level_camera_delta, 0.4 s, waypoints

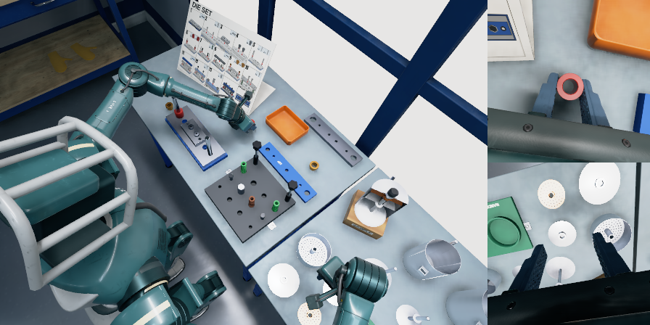R 218 753 59, 0 100 0, -60 0 80, 62. L 33 937 680, 42 85 32, 60 0 -80, 29. Base. Camera 1808, 0 88 48, 100 -1 0

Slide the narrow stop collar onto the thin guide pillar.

R500500500 L394396487500500500471 B500501500
